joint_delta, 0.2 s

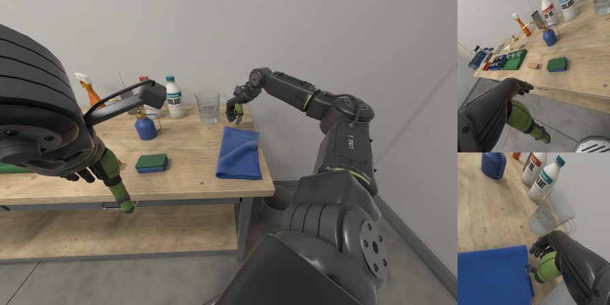R joints -48 101 55 77 98 -62 -3, 496 -554 64, 0 1 -100, 100 -2 0, 24, tips 15 28 124, 21 67 125, 4 67 125, -13 68 121, -27 71 109. L joints 128 10 -87 110 -88 93 -80, 357 -55 166, 0 0 -100, -100 0 0, 96, tips 15 12 123, 21 -106 124, 4 -106 125, -13 -107 122, -28 -104 102. Torso joints 314. Head -47 39. Camera 79 -66 394, 53 -57 -63, -73 -68 0

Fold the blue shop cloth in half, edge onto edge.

R458540506378703460165493t500502500i500498500m500499500r500501500l500500500 L499500499501499499501500 T501
